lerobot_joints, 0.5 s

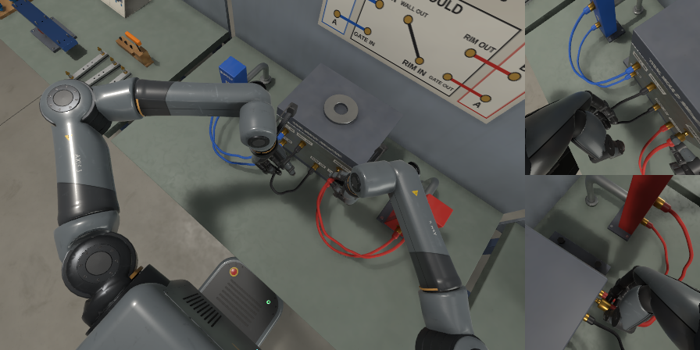R joints 65 42 -59 83 -105 82 -34, 584 -3 141, 16 70 -70, 0 -71 -71, 10, tips 16 33 123, 25 61 125, 6 60 124, -13 42 57. L joints 76 78 -72 111 -82 75 -39, 490 119 214, 10 -70 -70, -2 -71 71, 31, tips 17 -23 124, 26 -70 124, 6 -71 125, -13 -40 67. Torso joints 716. Base. Camera 250 6 871, 27 21 -94, 62 -78 0
{"right_j1.pos": 64.9, "right_j2.pos": 42.2, "right_j3.pos": -58.8, "right_j4.pos": 82.9, "right_j5.pos": -105.0, "right_j6.pos": 82.0, "right_j7.pos": -33.9, "right_grip.pos": 11, "right_thumb_x.pos": 16.2, "right_thumb_y.pos": 33.3, "right_thumb_z.pos": 123.1, "right_index_x.pos": 24.7, "right_index_y.pos": 60.5, "right_index_z.pos": 125.1, "right_middle_x.pos": 5.6, "right_middle_y.pos": 59.7, "right_middle_z.pos": 124.2, "right_ring_x.pos": -13.5, "right_ring_y.pos": 42.0, "right_ring_z.pos": 56.8, "left_j1.pos": 75.6, "left_j2.pos": 78.1, "left_j3.pos": -72.4, "left_j4.pos": 110.9, "left_j5.pos": -82.1, "left_j6.pos": 74.9, "left_j7.pos": -38.5, "left_grip.pos": 32, "left_thumb_x.pos": 16.9, "left_thumb_y.pos": -22.9, "left_thumb_z.pos": 123.8, "left_index_x.pos": 25.6, "left_index_y.pos": -70.1, "left_index_z.pos": 124.4, "left_middle_x.pos": 5.6, "left_middle_y.pos": -70.6, "left_middle_z.pos": 124.8, "left_ring_x.pos": -13.1, "left_ring_y.pos": -40.0, "left_ring_z.pos": 66.8, "t1.pos": 715.8, "forward.pos": 0.0, "left.pos": 0.0, "turn_left.pos": 0.0}

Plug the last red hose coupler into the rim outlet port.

{"right_j1.pos": 65.7, "right_j2.pos": 40.7, "right_j3.pos": -58.9, "right_j4.pos": 79.0, "right_j5.pos": -104.8, "right_j6.pos": 81.6, "right_j7.pos": -36.2, "right_grip.pos": 0, "right_thumb_x.pos": 22.7, "right_thumb_y.pos": 69.1, "right_thumb_z.pos": 105.2, "right_index_x.pos": 22.7, "right_index_y.pos": 39.0, "right_index_z.pos": 115.6, "right_middle_x.pos": 5.6, "right_middle_y.pos": 43.7, "right_middle_z.pos": 115.5, "right_ring_x.pos": -13.4, "right_ring_y.pos": 42.6, "right_ring_z.pos": 56.7, "left_j1.pos": 75.5, "left_j2.pos": 77.9, "left_j3.pos": -72.4, "left_j4.pos": 110.5, "left_j5.pos": -82.1, "left_j6.pos": 74.9, "left_j7.pos": -38.8, "left_grip.pos": 32, "left_thumb_x.pos": 17.1, "left_thumb_y.pos": -22.5, "left_thumb_z.pos": 123.4, "left_index_x.pos": 25.4, "left_index_y.pos": -70.1, "left_index_z.pos": 124.4, "left_middle_x.pos": 5.6, "left_middle_y.pos": -69.9, "left_middle_z.pos": 125.5, "left_ring_x.pos": -13.2, "left_ring_y.pos": -39.8, "left_ring_z.pos": 66.2, "t1.pos": 715.8, "forward.pos": 0.0, "left.pos": 0.0, "turn_left.pos": 0.0}
